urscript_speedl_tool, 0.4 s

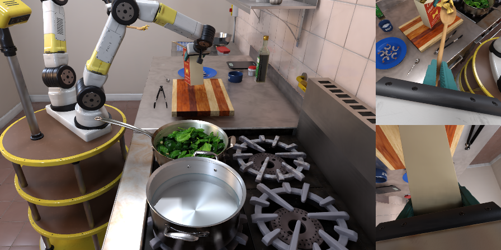R 28 393 1401, -19 58 79, -97 1 -24, 70. L -360 267 1652, 55 72 -44, -75 18 -64, 11. Camera 624, 0 50 87, 100 0 0

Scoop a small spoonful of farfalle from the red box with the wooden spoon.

speedl(in_tool([0.082, -0.241, -0.112, 0.72, -0.14, 0.48]), a=5) # right
rq_move(105) # right
speedl(in_tool([0.000, 0.000, -0.002, 0.00, 0.00, 0.00]), a=5) # left
rq_move(255) # left
